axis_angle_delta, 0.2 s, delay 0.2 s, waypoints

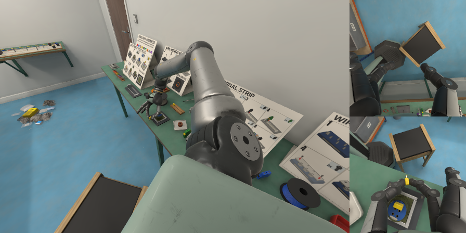R 486 -515 47, 2 64 -77, 100 -2 0, 4, tips 0 -13 145, 23 84 142, 0 9 147, -23 88 140. L 454 149 214, 0 0 -100, 82 -57 0, 57, tips 0 38 145, 23 -102 130, 0 -36 146, -23 -99 133. Base. Head -63 43. Camera 92 -75 590, 33 -65 -69, -89 -46 0

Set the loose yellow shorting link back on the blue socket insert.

right position: 0.0 -0.3 0.2; rotation: 0.71 0.08 -0.69 0.6; gripper: 0.0; thumb: 0.0 0.5 -0.2; index: 0.0 0.3 -0.2; middle: 0.0 -0.7 -0.3; ring: 0.0 -0.1 0.1
left position: 0.0 0.1 0.0; gripper: 5.7; thumb: 0.0 0.1 0.0; index: 0.0 0.0 0.0; middle: 0.0 0.0 0.0; ring: 0.0 -0.4 -0.4
base: 0.0 0.0 0.0
